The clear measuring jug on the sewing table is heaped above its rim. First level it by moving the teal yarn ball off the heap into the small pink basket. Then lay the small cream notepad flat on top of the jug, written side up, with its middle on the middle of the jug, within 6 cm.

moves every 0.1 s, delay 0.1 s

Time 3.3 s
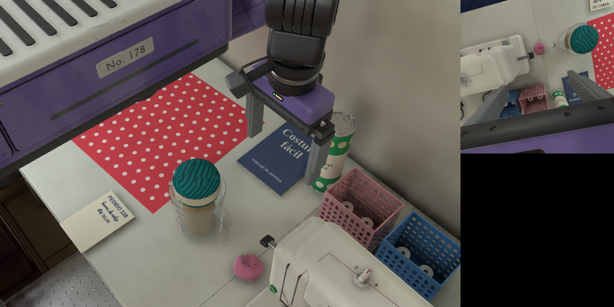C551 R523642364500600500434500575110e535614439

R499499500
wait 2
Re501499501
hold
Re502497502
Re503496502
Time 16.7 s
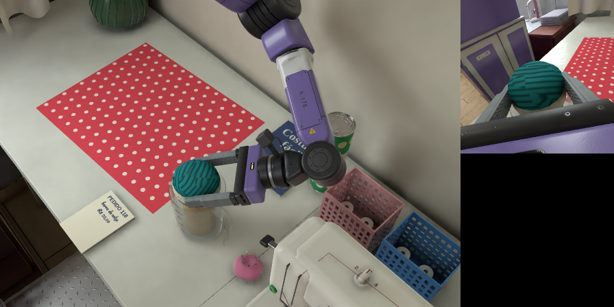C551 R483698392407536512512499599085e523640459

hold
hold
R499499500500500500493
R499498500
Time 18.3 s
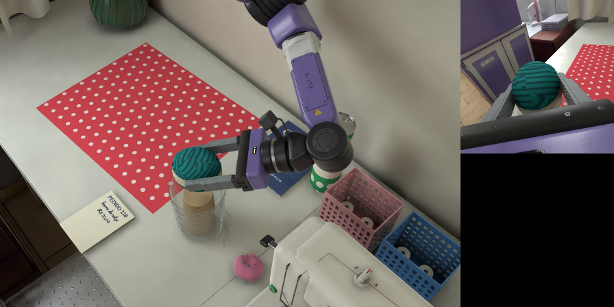C551 R484685392408538512512498599073e527635463

R513498500504500493500
R515499500505500491504
R519499499506499490500
R523501499506498488504
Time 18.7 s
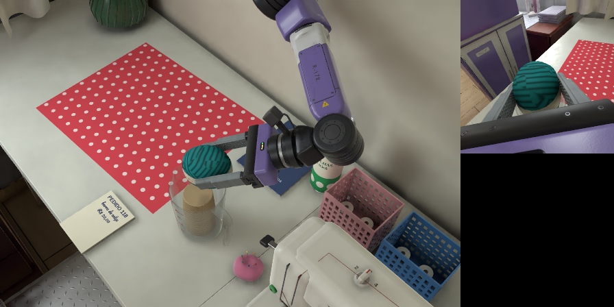C551 R491685392414548515511489599070e532628461

R526502499507498486500e515478495
R528502498508498485500
R528501498507498485504
R527501499506497485500
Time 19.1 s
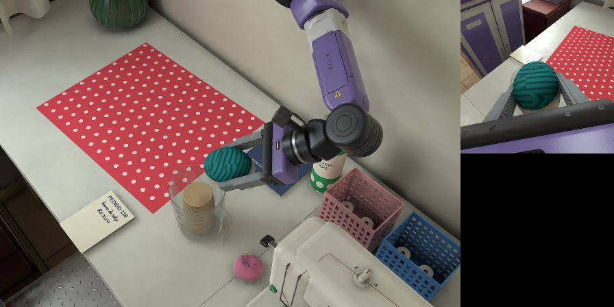C551 R503686391425563519504477597068e538619458

R527501499506496484500
R527502499506496484500
R527503500506496485504
R528503500506496485500e508481494
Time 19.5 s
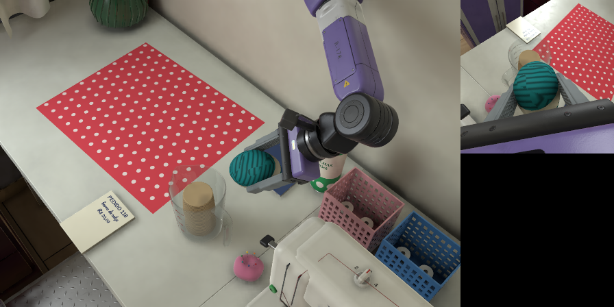C551 R514687390439576521494469595067e541613457

R529503499505496484500e508480494
R530503498504496484500
R530502499504495484504
R530502499503494484500
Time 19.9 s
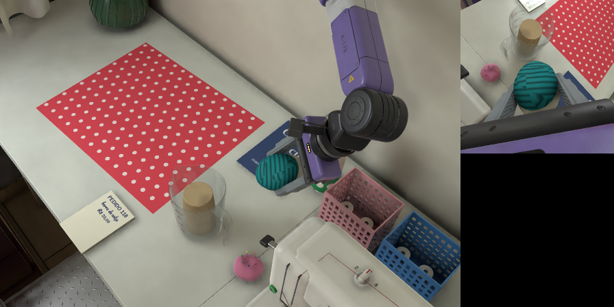C551 R529689390459588524478465591066e544604454

R529501499503495484500
R529501498503495484500
R529501498502494484500
R529501499501494484500e503488497
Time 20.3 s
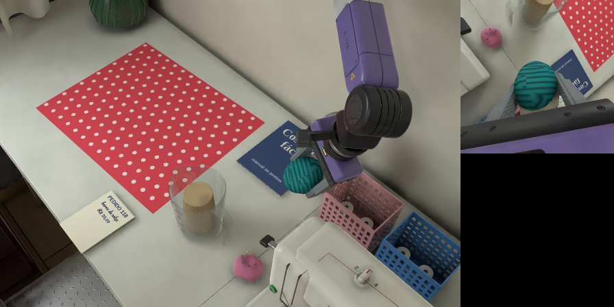C551 R543691389479594525461468587065e546600452

R530501498501494483504
R530500498500494484500
R530500498499495484500
R528500499499495484500
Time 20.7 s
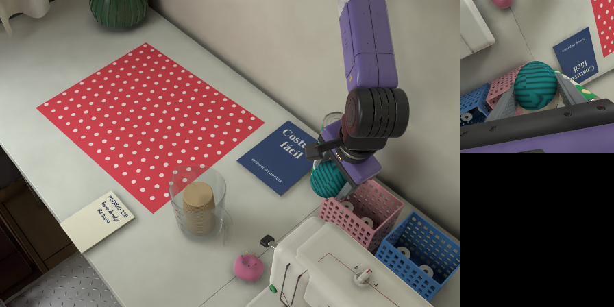C551 R557692388501597525447479582065e546596451

R525499499500495486500e501496497
R522499499499496488500e501496497
R518499499499496490500e501497497
R514499499499497492500
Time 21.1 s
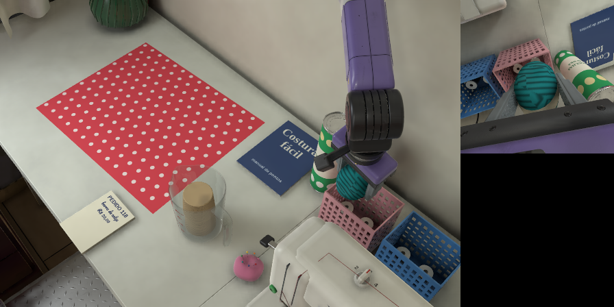C551 R568692387518595524438492578064e547595449

R511499499499498493500
R508499499499498495500
R505499499499499497500
R502498499500500498500
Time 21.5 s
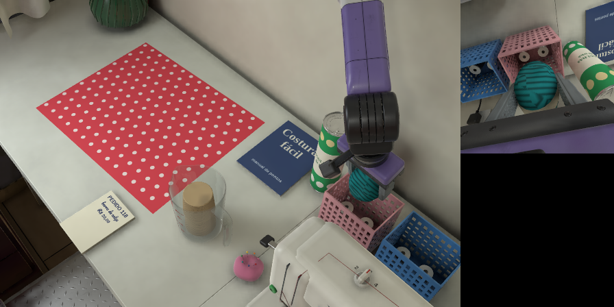C551 R572693387526594524435498576064e547595449

hold
hold
hold
R499499500
R500501500
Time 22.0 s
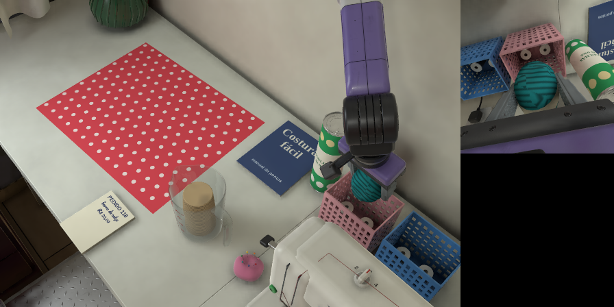C551 R573692386527593524435499576064e547595449

R500503501
R499503501
R499503501499499500500
R499504502
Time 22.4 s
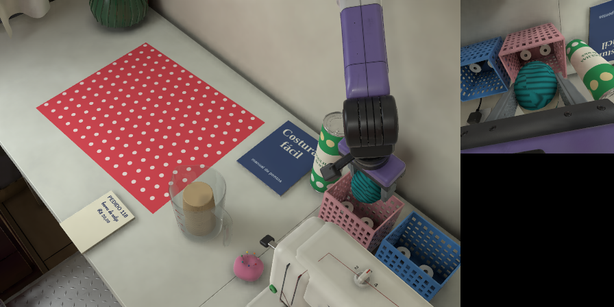C551 R573694387527593524435500576064e546597449

R499504502
R499504501
R500504501
R500504501e500500498
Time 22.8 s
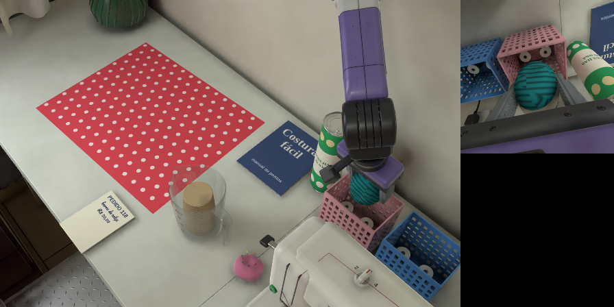C551 R573697387527594523434500576064e546598449

R499504501
R499504500
R499504500
R499503500
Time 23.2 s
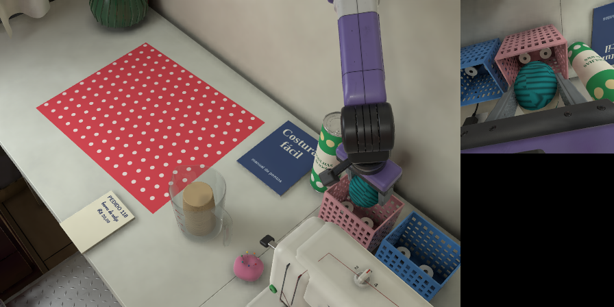C551 R574700387527593523434500575064e546599448

R499503500
R499504500
R499504500
R499503500
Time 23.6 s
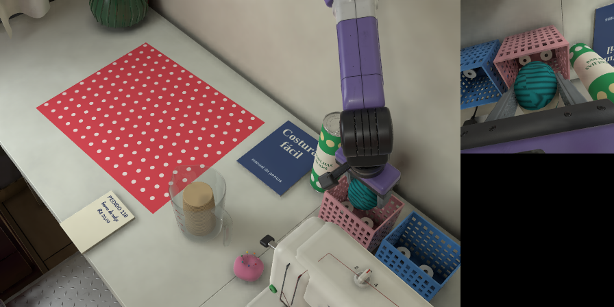C551 R573702387527594523434500576064e546601448

R499504500
R499504500
R499504501
R498504501
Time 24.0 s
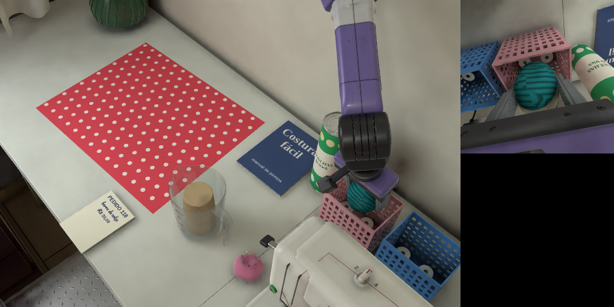C551 R573704387527593523434500576064e545602448

R498504500
R499504500e500501497
R499504500e500501498
R500504500e500501498
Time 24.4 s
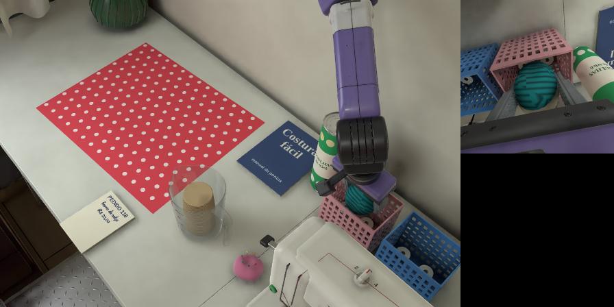C551 R573707387527593523435500576064e545604447

R500504500e499504498
R499503500e499503499
R498503500
R499504500
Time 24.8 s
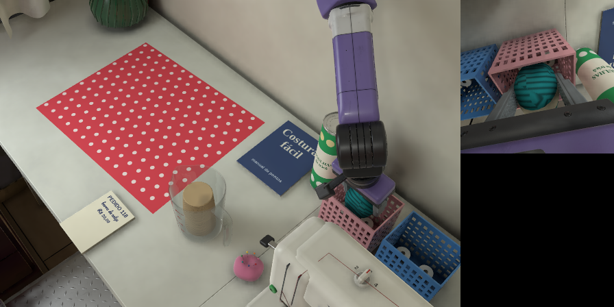C551 R573709387527593523434500575064e544605446

R499504500
R500503500
R500503500
R499503500
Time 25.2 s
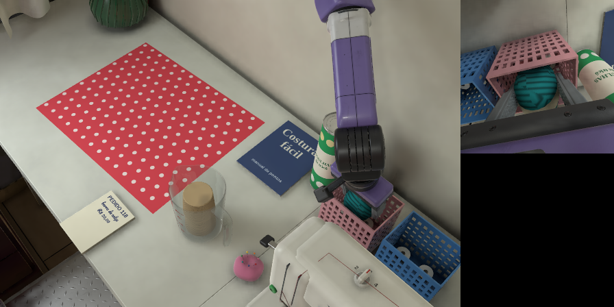C551 R573711387527593523434500576064e544607446

hold
hold
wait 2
R499499501500500500514
R499499500500500500508
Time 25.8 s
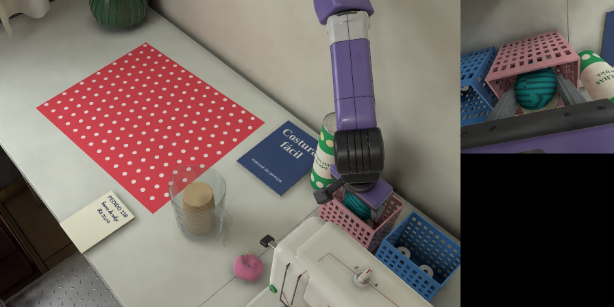C551 R573713387527593523434500576064e544607446

hold
hold
hold
hold
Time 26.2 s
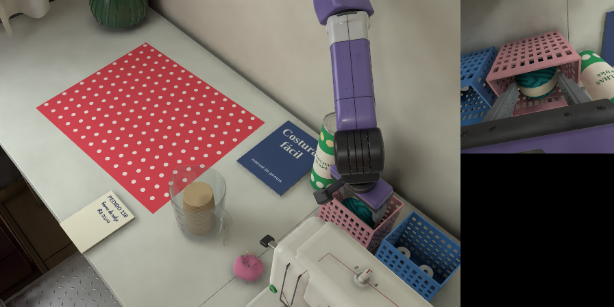C551 R573713387527594523434500576072e544607446

R500499500500500500507
hold
hold
hold
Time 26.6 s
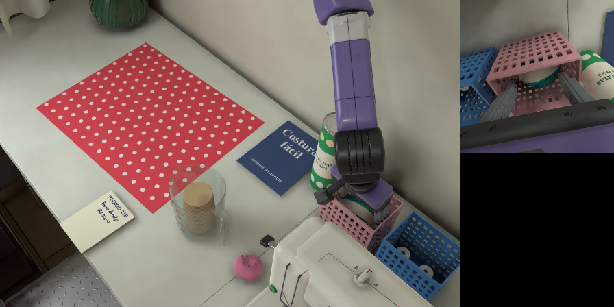C551 R573713387527594523434500576079e544608445

R499498500500500499507
hold
R499499501500500500506
hold
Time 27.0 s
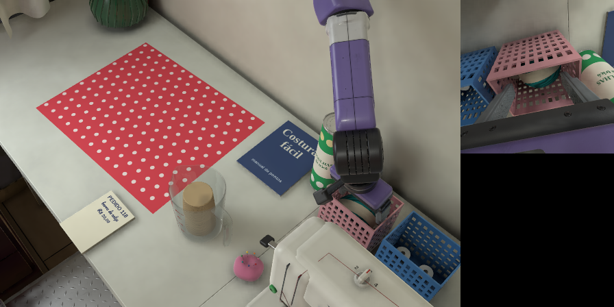C551 R573713387527593523434500576092e544608446

R499499500500500500507
hold
hold
hold
hold
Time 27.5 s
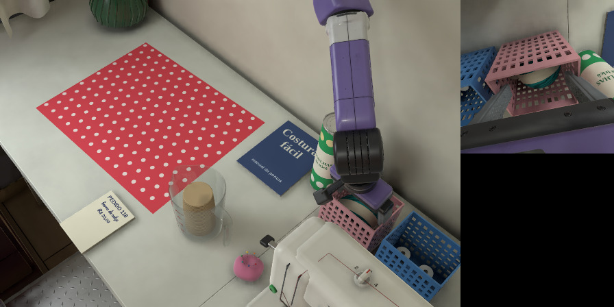C551 R573713387527593523434500575099e544608446

hold
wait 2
R499497500
R499495500
R500492500
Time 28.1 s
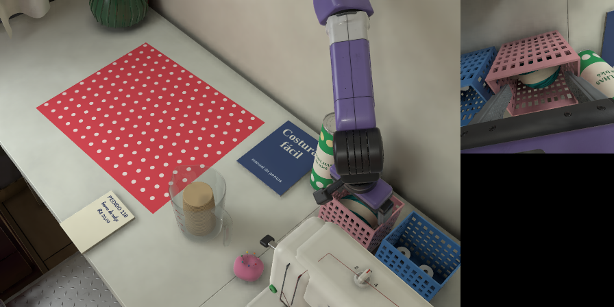C551 R573712387527593523434500576099e544607446

R500490501
R500486501e503490502
R500482501e504487503
R500481500e503488504
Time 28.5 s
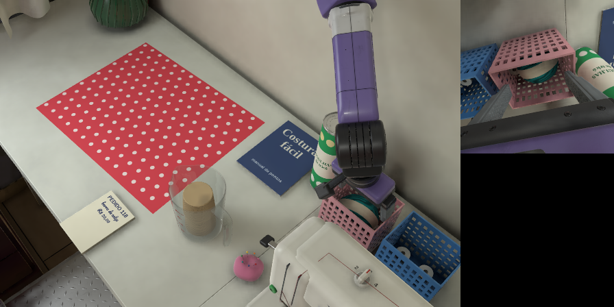C551 R573707387527593523435500576099e545605447

R499481501500500500511
R498482500501503501500
R499483500502506502500
R498485500503508502500
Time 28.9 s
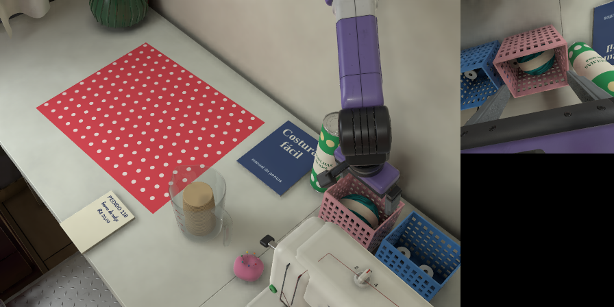C551 R573700387527593523437499578110e546600448

R497487500503511503500
R497489500504514504500e503486499
R496490501505516504500e503485498
R496490501505517504500e502488499
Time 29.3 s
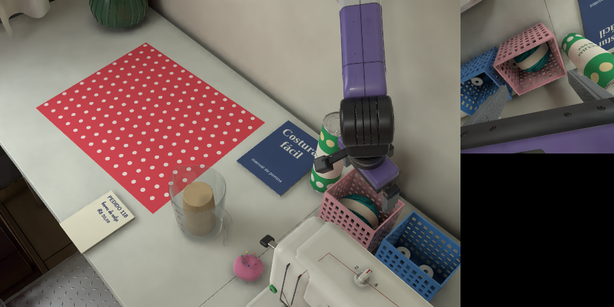C551 R572695387527593523453492588110e547595449

R496491501505517504500e502488498
R497493501505516504500
R497494500505516504500
R496494500505516504500
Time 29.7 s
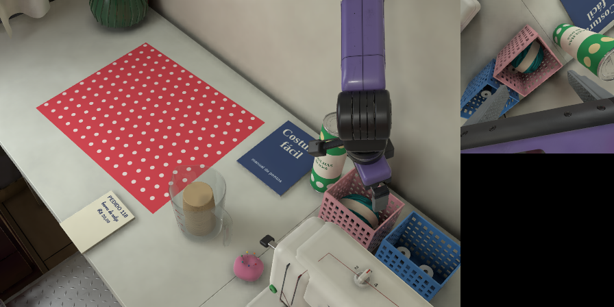C551 R571692388527593524478482596110e548589448

R496495500504517505500
R496496500504517505500e501491498
R496496500505516504500e501491496
R496497500505514503500e501492495
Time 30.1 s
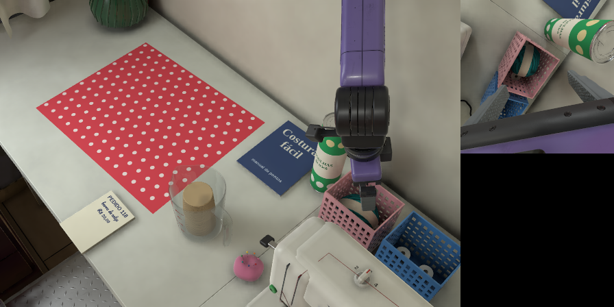C551 R569690388527593523505475597110e548586448

R496498500504512503500
R497497500503510503500
R498497500502507502500
hold
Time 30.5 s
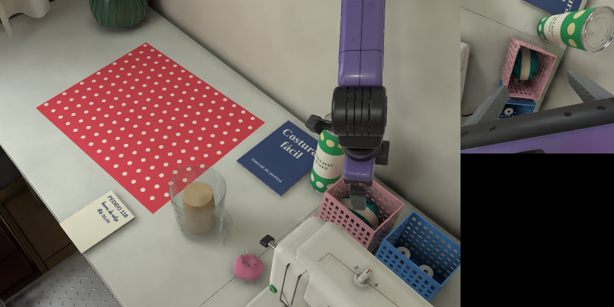C551 R568689388527593523523470593110e548583446

R499498500500501500500
hold
hold
R498499500
R496499501500501500500
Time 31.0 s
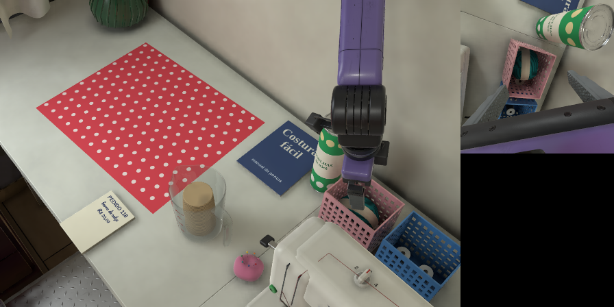C551 R568689388527593523525470592110e548583446

R492499501500503501500
R489498501501504502500
R486498501501505502500
R483498501501507502500
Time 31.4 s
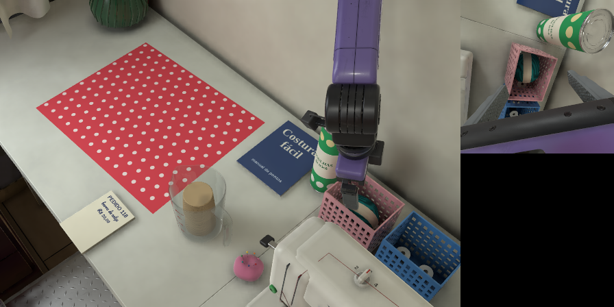C551 R565689388526594523529470591110e548583447

R478499502501508503500
R474499502501509504500e500495499
R472499502502511504500
R469499503502512504500
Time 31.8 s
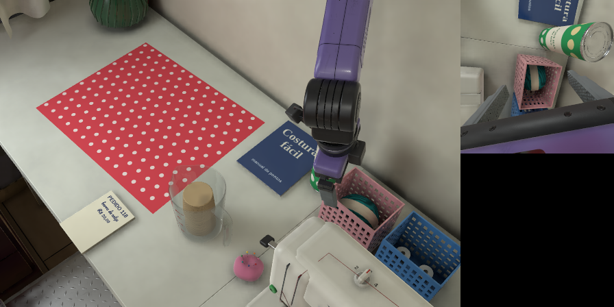C551 R556689389525595521541470586110e548581448

R465500504502513505500
R462499503502514505500
R461498502501515505500e500498496
R460498502501515505500e500498493
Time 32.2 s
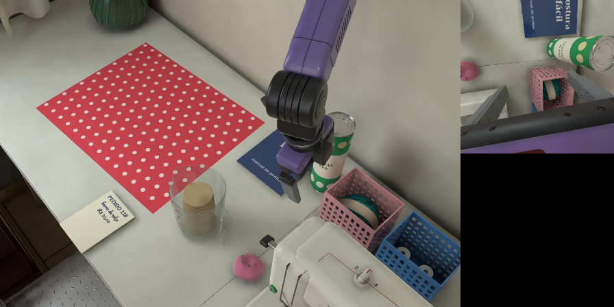C551 R539689390523596519563471573110e549581447

R460499502502515505500e501500492
R461501501502515505500e501503490
R463501500501515505500e500504488
R462500499501515505500e500503485
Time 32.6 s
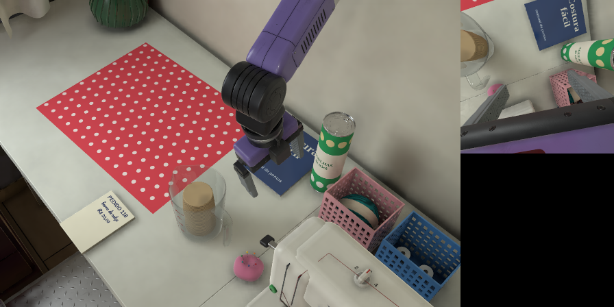C551 R522689391520597516580475555110e549582442

R462500500501515505500
R462501501501515505500
R461502502501514504500
R461502501501515504500e497512477
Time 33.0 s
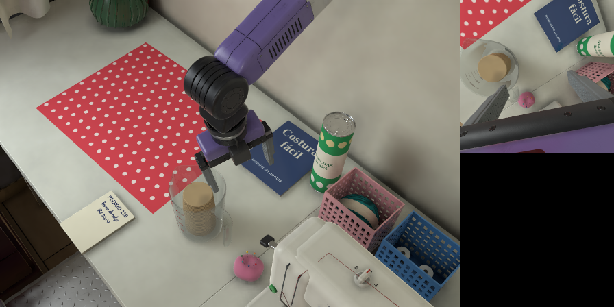C551 R505690392516598513592480534110e548585435

R462502501501515504500e497509475
R462502501500515504500e495512475
R462503500500515504500e493516474
R462505500500515504500e491518472
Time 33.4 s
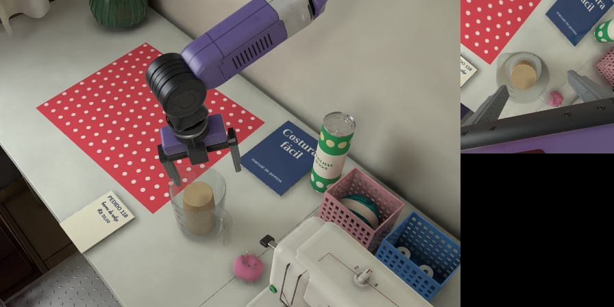C551 R488692392513599510598486511110e546591423

R462505500500515504500e490516470
R461505501500516504500
R461506500500516503500
R462508500500515503500
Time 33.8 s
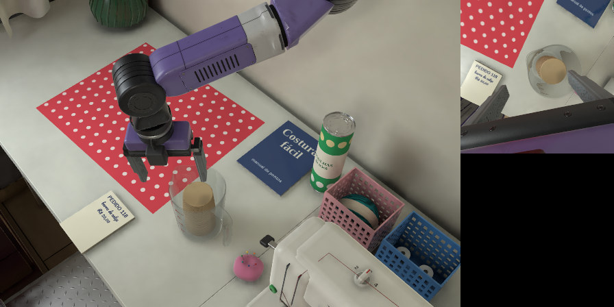C551 R473694392510599508599491490110e542597413

R462508500500515503500e481521468
R463508500499515503500e479519468
R464510500499515503500e477519470
R465513499499515503500e476520473
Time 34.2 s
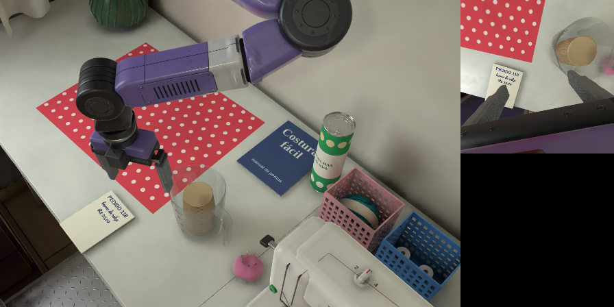C551 R456698393507600505594495467110e533607398

R466515499499516503500e475520476
R467518501499516503500e474519478
R469522500499515503500e474519481
R471524500498515503500e475518483
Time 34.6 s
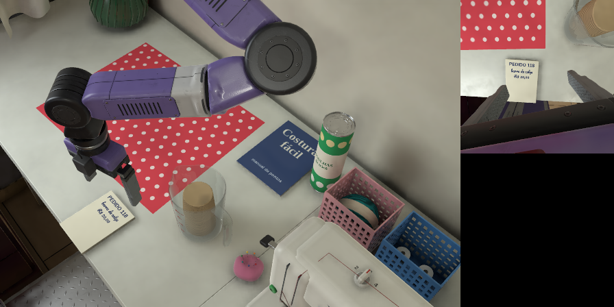C551 R441705393504600503584498445110e521616387

R476525500498515503500
R481525500499513502500
R487523499499508501500
R492522499499504501500e490510499
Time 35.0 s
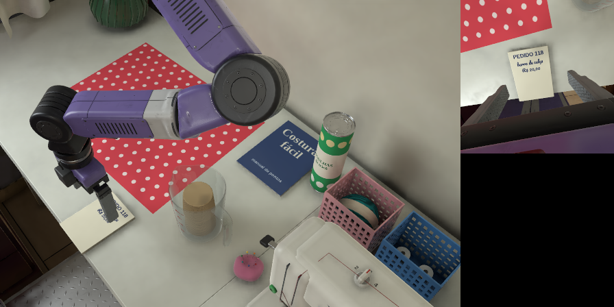C551 R431717393501600500569500428110e510623381

R494520500e492508500
R496518500
R497514500
R498510500500501500500
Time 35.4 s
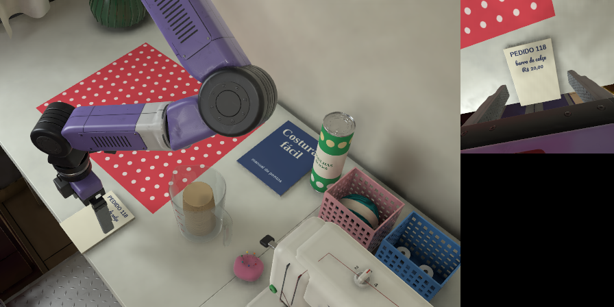C551 R428727392500600500567500425110e506628381

R499506500
R500503500
hold
hold
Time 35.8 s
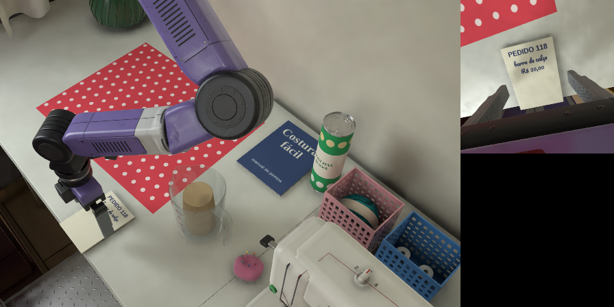C551 R427730392500600500566500425110e505630381

hold
R500500501
R500502502
R500503503
R501504503
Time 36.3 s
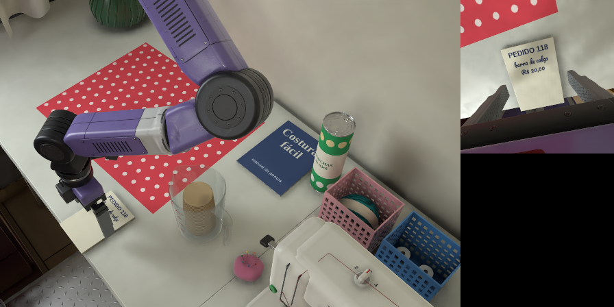C551 R428731393500600500566500425110e505630382

R501504503
R500504502
R500504501
R500505500
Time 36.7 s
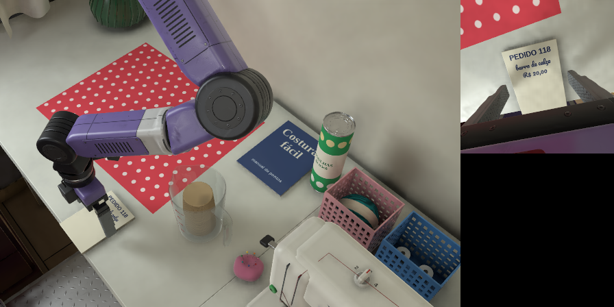C551 R428733394500600500566500425110e505632383

R500505500
R500505500
R500505500e498501499
R500504500e498501499
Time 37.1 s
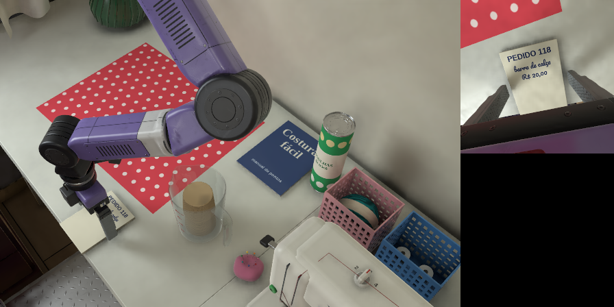C551 R428736394500600500566500425110e505632383

R499503500e499501500
R499502501e499501500
R499502500
R500502500
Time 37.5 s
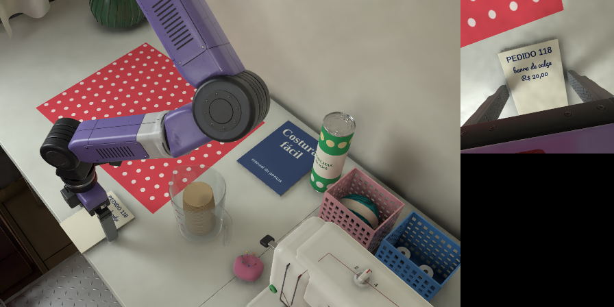C551 R428737394500600500566500425110e504633383

R500501500
hold
R500500500
R500501500
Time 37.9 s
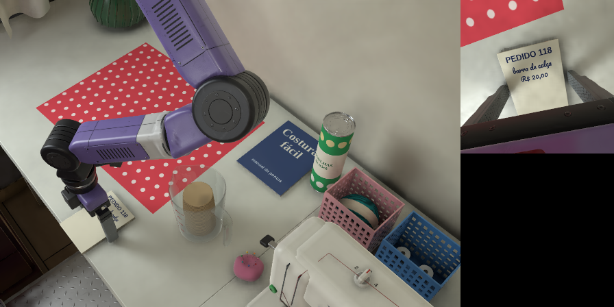C551 R428738394500600500566500425110e504633383

R500501500
hold
R499500500
hold
R500500500
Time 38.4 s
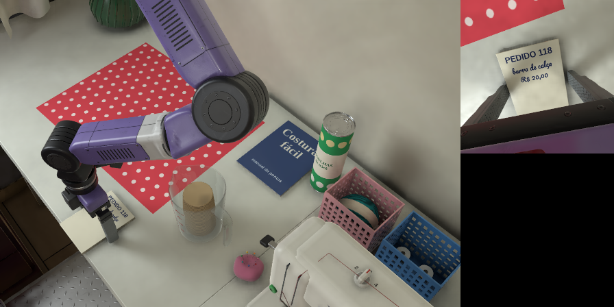C551 R428739394500600500566500425110e504634383

R500499500
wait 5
R500480497
R500463495
R501473497e506487494
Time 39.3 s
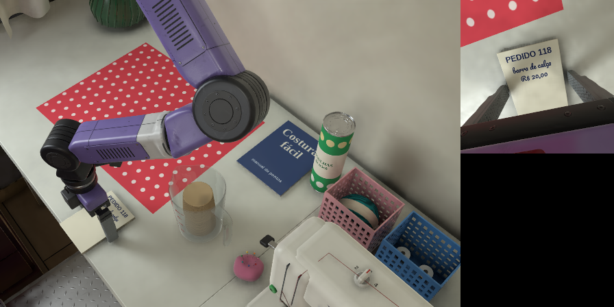C551 R428733393500600500566500425110e506630382

hold
hold
hold
hold
